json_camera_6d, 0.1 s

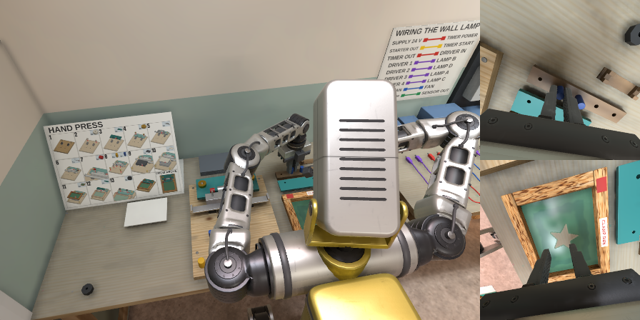R 280 133 903, 3 73 68, -17 -67 72, 34. L 198 34 1095, 3 73 68, 91 -30 29, 13. Base. Camera 814, -3 -73 -68
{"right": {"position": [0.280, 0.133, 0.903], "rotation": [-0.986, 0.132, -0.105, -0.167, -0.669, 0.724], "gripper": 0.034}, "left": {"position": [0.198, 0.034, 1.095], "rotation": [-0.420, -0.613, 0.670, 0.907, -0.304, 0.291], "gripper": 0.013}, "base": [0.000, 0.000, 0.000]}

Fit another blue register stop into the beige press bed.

{"right": {"position": [0.280, 0.133, 0.903], "rotation": [-0.986, 0.132, -0.105, -0.167, -0.669, 0.724], "gripper": 0.034}, "left": {"position": [0.197, 0.020, 1.083], "rotation": [-0.420, -0.613, 0.670, 0.907, -0.304, 0.290], "gripper": 0.007}, "base": [0.000, 0.000, 0.000]}
